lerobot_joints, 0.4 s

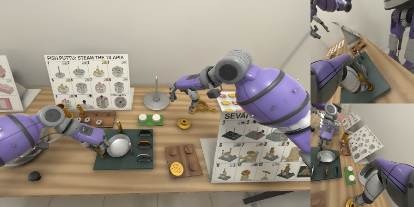R joints 52 40 -40 112 61 -76 -1, 451 -102 234, 0 0 -100, 65 76 0, 60, tips 15 10 124, 24 85 125, 7 85 125, -10 40 66. L joints 38 60 -51 96 100 -62 -74, 337 226 71, -6 -3 -100, 0 100 -3, 8, tips 15 -33 125, 24 -56 126, 6 -56 125, -10 -43 55. Torso joints 526. Base. Head 0 48. Camera 98 0 621, 67 0 -74, 0 -100 0
{"right_j1.pos": 52.1, "right_j2.pos": 40.3, "right_j3.pos": -39.9, "right_j4.pos": 111.9, "right_j5.pos": 60.5, "right_j6.pos": -76.3, "right_j7.pos": -0.6, "right_grip.pos": 62, "right_thumb_x.pos": 15.0, "right_thumb_y.pos": 9.7, "right_thumb_z.pos": 124.4, "right_index_x.pos": 23.8, "right_index_y.pos": 84.7, "right_index_z.pos": 125.5, "right_middle_x.pos": 6.5, "right_middle_y.pos": 84.7, "right_middle_z.pos": 125.4, "right_ring_x.pos": -10.0, "right_ring_y.pos": 40.0, "right_ring_z.pos": 66.0, "left_j1.pos": 37.6, "left_j2.pos": 59.9, "left_j3.pos": -51.3, "left_j4.pos": 96.1, "left_j5.pos": 100.2, "left_j6.pos": -61.8, "left_j7.pos": -74.3, "left_grip.pos": 9, "left_thumb_x.pos": 14.8, "left_thumb_y.pos": -32.7, "left_thumb_z.pos": 124.6, "left_index_x.pos": 24.3, "left_index_y.pos": -55.9, "left_index_z.pos": 125.9, "left_middle_x.pos": 5.9, "left_middle_y.pos": -55.9, "left_middle_z.pos": 125.4, "left_ring_x.pos": -10.1, "left_ring_y.pos": -43.2, "left_ring_z.pos": 55.5, "t1.pos": 526.4, "forward.pos": 0.0, "left.pos": 0.0, "turn_left.pos": 0.0, "pan.pos": 0.0, "tilt.pos": 48.0}

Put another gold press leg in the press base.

{"right_j1.pos": 52.1, "right_j2.pos": 40.3, "right_j3.pos": -39.9, "right_j4.pos": 111.9, "right_j5.pos": 60.5, "right_j6.pos": -76.3, "right_j7.pos": -0.6, "right_grip.pos": 62, "right_thumb_x.pos": 15.0, "right_thumb_y.pos": 9.7, "right_thumb_z.pos": 124.4, "right_index_x.pos": 23.9, "right_index_y.pos": 84.8, "right_index_z.pos": 125.5, "right_middle_x.pos": 6.6, "right_middle_y.pos": 84.7, "right_middle_z.pos": 125.4, "right_ring_x.pos": -10.0, "right_ring_y.pos": 40.3, "right_ring_z.pos": 65.7, "left_j1.pos": 37.6, "left_j2.pos": 59.9, "left_j3.pos": -51.3, "left_j4.pos": 96.1, "left_j5.pos": 100.2, "left_j6.pos": -61.8, "left_j7.pos": -74.4, "left_grip.pos": 15, "left_thumb_x.pos": 14.6, "left_thumb_y.pos": -29.7, "left_thumb_z.pos": 124.8, "left_index_x.pos": 24.5, "left_index_y.pos": -59.1, "left_index_z.pos": 125.7, "left_middle_x.pos": 5.8, "left_middle_y.pos": -59.7, "left_middle_z.pos": 125.0, "left_ring_x.pos": -10.1, "left_ring_y.pos": -43.2, "left_ring_z.pos": 55.4, "t1.pos": 526.4, "forward.pos": 0.0, "left.pos": 0.0, "turn_left.pos": 0.0, "pan.pos": 0.0, "tilt.pos": 48.0}
